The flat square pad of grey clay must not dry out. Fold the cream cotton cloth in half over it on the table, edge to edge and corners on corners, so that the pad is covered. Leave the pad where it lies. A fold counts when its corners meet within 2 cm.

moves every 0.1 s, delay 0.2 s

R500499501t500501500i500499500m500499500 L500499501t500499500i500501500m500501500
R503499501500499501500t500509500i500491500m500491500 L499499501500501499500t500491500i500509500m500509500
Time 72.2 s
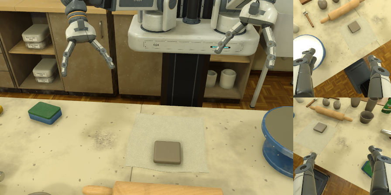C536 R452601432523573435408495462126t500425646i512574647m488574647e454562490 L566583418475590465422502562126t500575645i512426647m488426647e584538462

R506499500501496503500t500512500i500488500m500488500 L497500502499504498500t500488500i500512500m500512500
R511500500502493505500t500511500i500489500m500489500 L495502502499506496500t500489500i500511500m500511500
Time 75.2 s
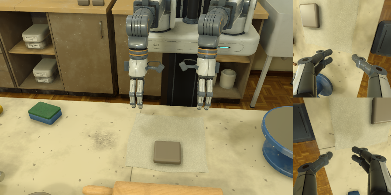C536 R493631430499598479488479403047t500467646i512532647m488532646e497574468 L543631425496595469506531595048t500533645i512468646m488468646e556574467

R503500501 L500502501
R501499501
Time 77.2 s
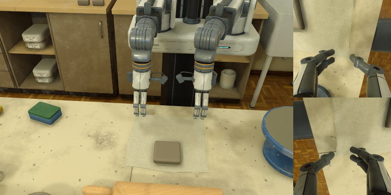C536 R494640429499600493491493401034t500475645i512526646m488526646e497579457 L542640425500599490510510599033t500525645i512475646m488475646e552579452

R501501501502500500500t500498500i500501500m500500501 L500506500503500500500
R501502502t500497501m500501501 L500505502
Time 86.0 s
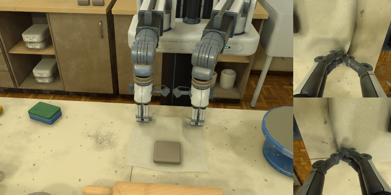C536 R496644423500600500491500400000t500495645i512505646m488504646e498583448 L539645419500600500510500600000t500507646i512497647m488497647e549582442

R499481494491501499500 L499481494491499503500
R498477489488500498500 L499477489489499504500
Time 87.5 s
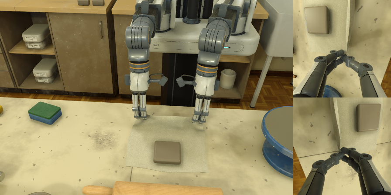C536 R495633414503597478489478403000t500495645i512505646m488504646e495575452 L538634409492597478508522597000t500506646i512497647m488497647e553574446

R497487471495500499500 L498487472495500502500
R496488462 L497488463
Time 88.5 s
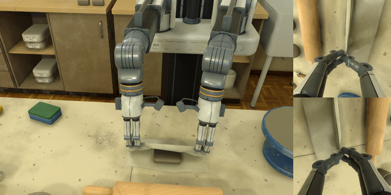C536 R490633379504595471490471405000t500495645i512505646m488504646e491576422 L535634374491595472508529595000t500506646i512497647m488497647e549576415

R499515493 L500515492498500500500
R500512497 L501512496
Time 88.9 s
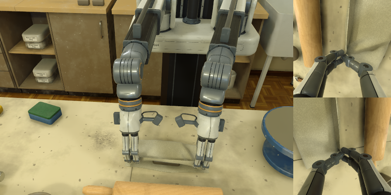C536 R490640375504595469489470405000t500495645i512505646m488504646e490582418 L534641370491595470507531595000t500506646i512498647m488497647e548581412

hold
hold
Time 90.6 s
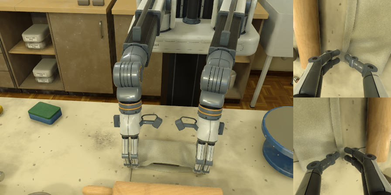C536 R490641375504595469489469405011t500485646i512513647m488513647e490583418 L534642370491595470507531595011t500515645i512487646m488487646e548583412

hold
Rt500498500 Lt500502500
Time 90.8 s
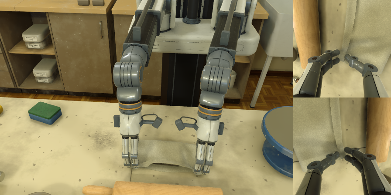C536 R490641375504595469489469405014t500484646i512515647m488515646e490583418 L534642370491595470507531595015t500517645i512485646m488485646e548583412

hold
hold
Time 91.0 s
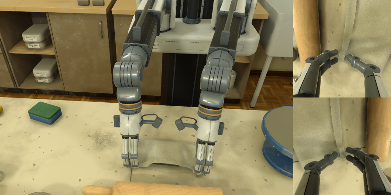C536 R490641375504595469489469405022t500480645i512519646m488518646e490583418 L534642370491595470507531595022t500520645i512481647m488481647e548583412

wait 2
R500496500500501500500t500496500i500504500m500504500 L500496501t500504500i500496500m500496500
R500490500500502500500 L501490500500498501500
R498484498499506498500 L502484498499493502500
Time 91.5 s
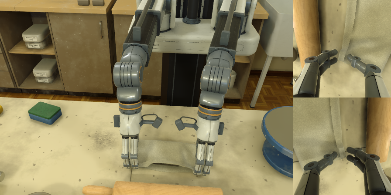C536 R490641375504595469489470405022t500480646i512519646m488519646e490582418 L534642370491595470507531595022t500520645i512481647m488481647e548582412

R496481495498516496500 L504481494499484505500
R492483491498526493500 L506482491498475508500
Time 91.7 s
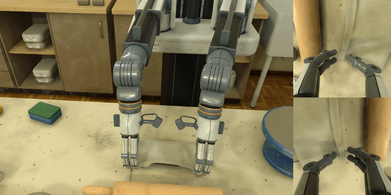C536 R490639374504595469488470406028t500477646i512522646m488522647e490580418 L534640370490595469505531595028t500523645i512478647m488478647e549580412

R489486487497534491500 L509485486498467511500
R487490485497538491500 L510490483497463512500
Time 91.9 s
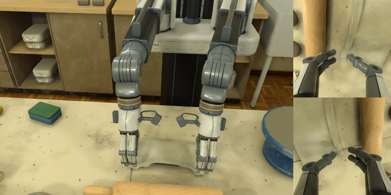C536 R488635373503594467474469409029t500476646i512523646m488523647e490578417 L535637368491594467492532594030t500524645i512477647m488477647e549578412

R487494484497538491500 L510494481497463511500
R489496486497531492500 L509497485497470509500
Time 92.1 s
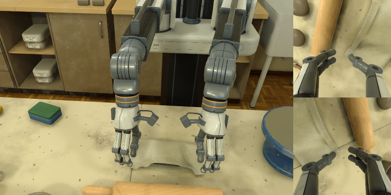C536 R486633370501594465451470419029t500476646i512523646m488523647e489576415 L537634365492593464467532589030t500524645i512477647m488477647e550576410

R493498493498517496500 L506498492498483505500
R498498499499506499500
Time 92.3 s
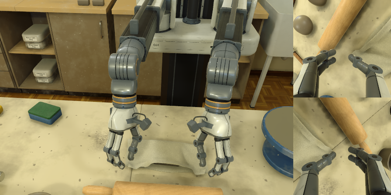C536 R483632366497593464430472435029t500476646i512523646m488523647e488576413 L539633361495592461443530577030t500524645i512477647m488477647e550577408

hold
L500499501500500500500
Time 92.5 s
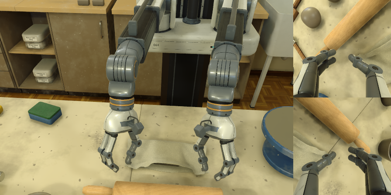C536 R482632365496593463423473442029t500476646i512523646m488523647e488576413 L540633359496591459436529571030t500524645i512477647m488477647e550577408

hold
L500498501
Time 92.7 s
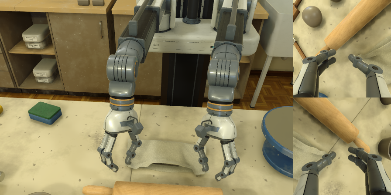C536 R482632365496593463423473442029t500476646i512523646m488523647e488576413 L540633359496591459435529571030t500524645i512477647m488477647e550577408

R497493504 L504492504
R492485509 L509484508
R487479517 L516480515
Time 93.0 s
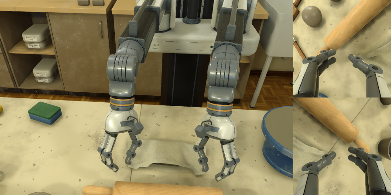C536 R482632365496593463423473442029t500476646i512523646m488523647e488576413 L540633359496591459436529571030t500524645i512477647m488477647e551576409

R484478523 L520479521
R483483527 L521483524
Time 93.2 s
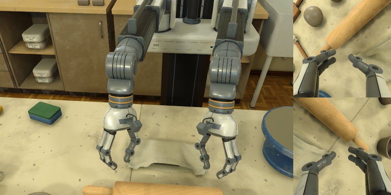C536 R480629367496593463423473442029t500476646i512523646m488523647e486572416 L542630361496591459436529571030t500524645i512477647m488477647e553573411

R484487526 L519488524
R490493518 L513493516
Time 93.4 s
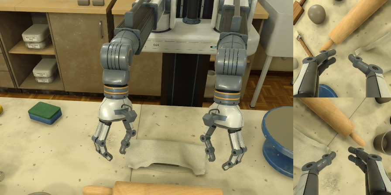C536 R477625372496593463423473442030t500476646i512523646m488523647e483570421 L547626366496591459436529571030t500524645i512477647m488477647e557570416

R496496508 L507496507
hold
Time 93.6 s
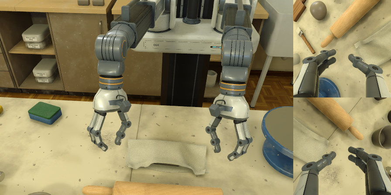C536 R473623377496593462423473442030t500476646i512523646m488523647e481568425 L550624370496591459436529571030t500524645i512477647m488477647e560569420

hold
hold
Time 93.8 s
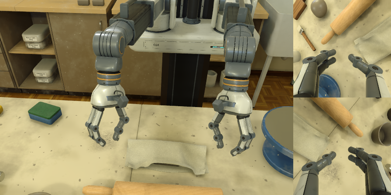C536 R473623378496593463423473442029t500476646i512523646m488523647e480568425 L551624371496591459436529571030t500524645i512477647m488477647e560569420

R512506494t500501500 L488505495i500501500
R522514487t500507498i500495499m500495499 L478513489t500494499i500505499m500505499
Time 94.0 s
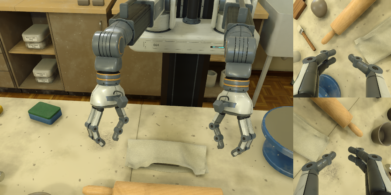C536 R473623378496593463423473442029t500476646i512523646m488523647e480568425 L551624370496591459436529571030t500524645i512477647m488477647e560569420

R526522484t500504500i500497500m500497500 L473521486t500497500i500503500m500503500
R523523486t500507498i500495499m500495499 L477523488t500493498i500505498m500506498
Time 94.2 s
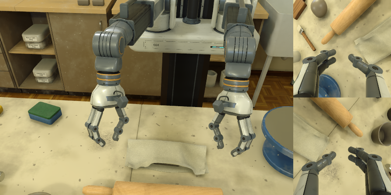C536 R476624376496593463423473442029t500476646i512523646m488523647e484571422 L548626369496591459436529571030t500524645i512477647m488477647e556571417

R517525491t500514495i500489497m500489497 L483525492t500486495i500512497m500512497
R511525494t500502500i500498500m500498500 L490525495t500497500i500502500m500502500
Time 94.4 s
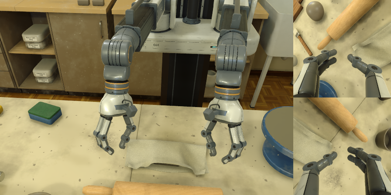C536 R481629373496593463423473442022t500481645i512520646m488520646e488575419 L543630366496591459436529571024t500521645i512480646m488480646e552575414

R505523498t500495502i500502501m500502501 L495523498t500493498i500506499m500505499
R503518499i500505502 L498518500t500508503i500494502m500494502
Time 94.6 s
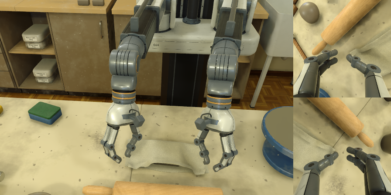C536 R484635371496593463423473442010t500488642i512515645m488515645e490579418 L540636364496591459436529571011t500513642i512485645m488486645e550580413

R501510501 L500510501
hold
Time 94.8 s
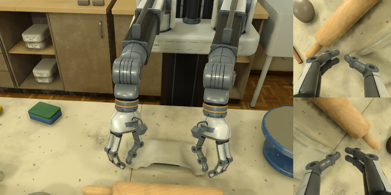C536 R484639370496593463423473442016t500483645i512517646m488517646e490583418 L539641364496591459436529571010t500513643i512486645m488486645e549584413

hold
hold
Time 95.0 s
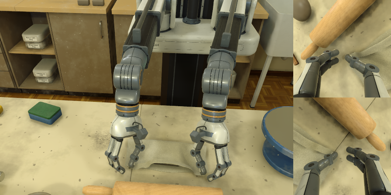C536 R485641370496593463423473442021t500480645i512519646m488519646e490584418 L539642364496591459436529571019t500518645i512482646m488482646e549584413

hold
R501499501 L500499501
R501500501 L500500501
R500501501 L500501501
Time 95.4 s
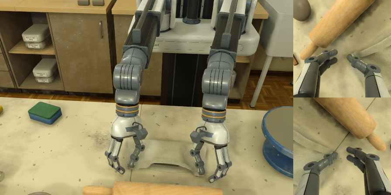C536 R485641370496593463423473442022t500480645i512519646m488519646e490584418 L539642364496591459436529571022t500520645i512481646m488481646e550584413

R500501501 L501501501
R500501501
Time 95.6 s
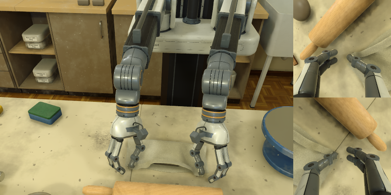C536 R485642370496593463423473442022t500480645i512519646m488519646e490584418 L539643364496591459436529571022t500520645i512481646m488481646e549585413

L501500501
R500500501 L501500500
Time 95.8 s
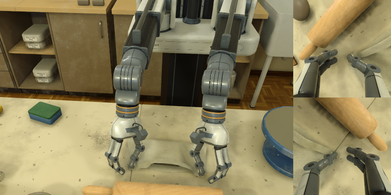C536 R485642370496593463423473442022t500480645i512519646m488519646e490585418 L539643364496591459436529571022t500520645i512481646m488481646e550585413

R499500500 L502501500
R497500500 L503500500
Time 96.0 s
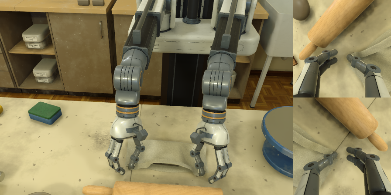C536 R485642370496593463423473442022t500480645i512519646m488519646e490585418 L539644364496591459436529571022t500520645i512481646m488481646e550585413

R496500500 L504500501
R496500500 L504500501
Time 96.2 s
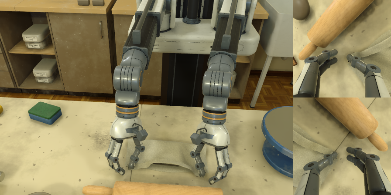C536 R484642370496593463423473442021t500480645i512519646m488519646e490585418 L540644364496591459436529571022t500520645i512481646m488481646e550586412

R497500500 L504500501
Lt500501501
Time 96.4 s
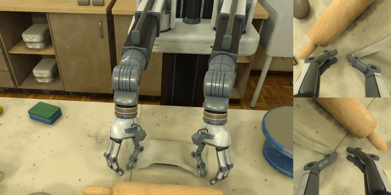C536 R484642370496593463423473442021t500480645i512519646m488519646e489585417 L540644364496591459436529571022t500520645i512481646m488481646e551586413

hold
hold
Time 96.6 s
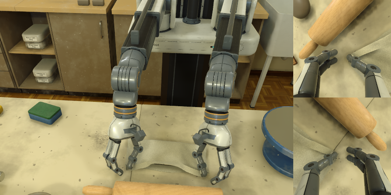C536 R483642370496593463423473442021t500480645i512519646m488519646e489585417 L541644364496591459436529571021t500520645i512481646m488481646e551586413

R499492501 L501492501
R498483501 L502484501
R496471503 L504471503
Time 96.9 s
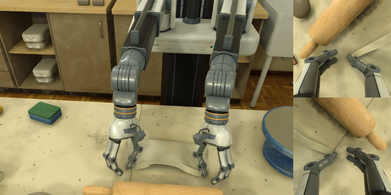C536 R483642370496593463423473442021t500480645i512519646m488519646e489584417 L541644364496591459436529571021t500520645i512481646m488481646e551585413

R494463507 L508463506
R490462512 L513461511
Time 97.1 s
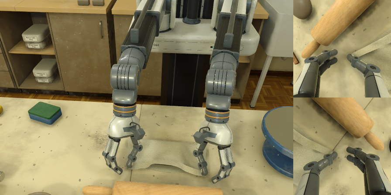C536 R483639370496593463423473442022t500480645i512519646m488519646e488580418 L541641364496591459436529571022t500520646i512481646m488481646e552581413

R485466516 L518467514
R482475519 L520476517
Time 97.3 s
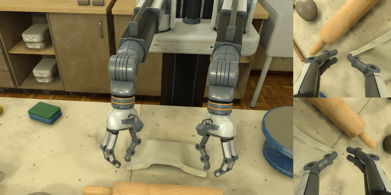C536 R481631371496593463423473442022t500480645i512519646m488519646e487574420 L543633365496591459436529571022t500520646i512481646m488481646e554575415

R483483520 L520484517
R489491514 L513491511
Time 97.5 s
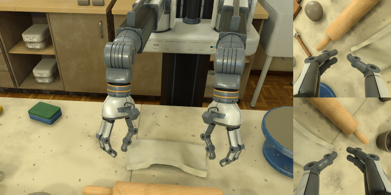C536 R478625375496593463423473442022t500480645i512519646m488519646e484569423 L547627368496591459436529571022t500520646i512481646m488481646e557571418

L506496505
hold
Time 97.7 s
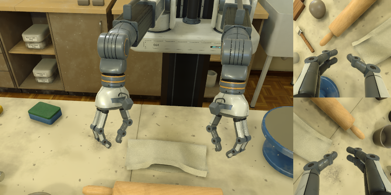C536 R475622379496593463423473442022t500480645i512519646m488519646e482568426 L551624371496591459436529571022t500520646i512481646m488481646e560569421

hold
hold
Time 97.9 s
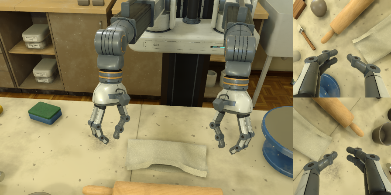C536 R474622379496593463423473442022t500480645i512519646m488519646e482568426 L551624372496591459436529571022t500520646i512481646m488481646e560569421

L489506492
L479514484
